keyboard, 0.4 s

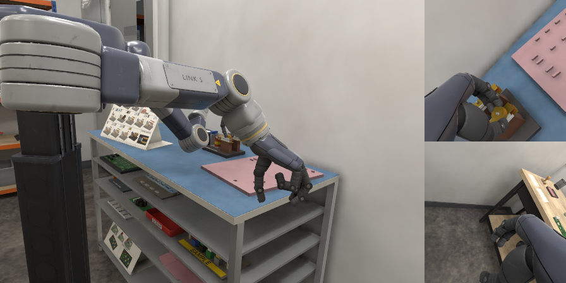R 144 254 553, 0 100 0, 100 0 -3, 49, tips 15 14 125, 24 79 126, 6 78 125, -10 40 66, -21 40 60. L 91 318 1380, 1 100 1, -89 2 -46, 17, tips 18 -31 124, 23 -64 125, 6 -63 125, -10 -43 56, -22 -42 50. Base. Camera 428, 1 25 97, 100 -4 0

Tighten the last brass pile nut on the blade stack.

L> e7 x15 thumb -2 0 0
